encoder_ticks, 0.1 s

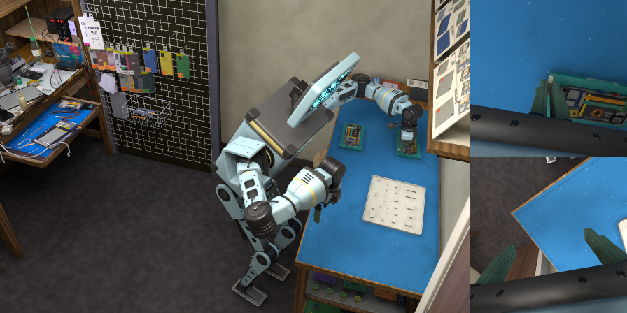R joints 129 51 -77 124 -71 103 -104, 389 -212 1057, 0 0 -100, 0 100 0, 110. L joints 93 84 -65 104 88 -92 43, 427 504 913, 0 0 -100, -39 92 0, 7. Torso joints 399. Base. Camera 850 -1358 2329, -47 60 -65, 79 61 0
3518,2632,1167,3463,1238,3224,865,110,3103,2999,1311,3231,3045,1006,2532,7,399,0,0,2048

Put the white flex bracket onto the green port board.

3518,2632,1167,3463,1238,3225,865,110,3088,3039,1318,3170,3058,1021,2447,7,399,0,0,2048
